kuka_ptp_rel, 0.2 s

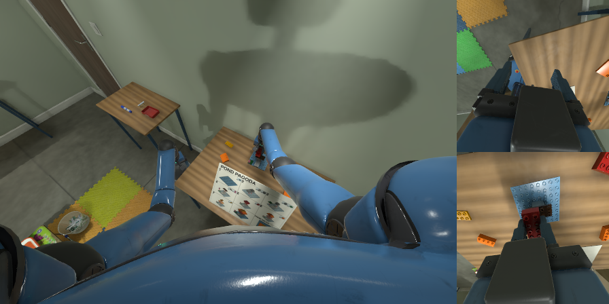R joints 8 35 40 0 -74 28, 607 -294 868, 0 -1 -100, -59 -80 1, 30. L joints 1 17 76 0 -93 23, 537 220 908, -1 0 -100, 41 -91 0, 84. Torso joints 825. Base. Camera 97 -10 1736, 52 -7 -85, -14 -99 0

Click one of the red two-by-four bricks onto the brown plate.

R: PTP_REL {A1 0.01, A2 -0.10, A3 -0.02, A4 0.00, A5 0.16, A6 -0.01}
R: GRIP(17.3)
L: PTP_REL {A1 -0.01, A2 -0.01, A3 -0.10, A4 0.00, A5 0.15, A6 0.01}
SET_torso({t1 -18.7})
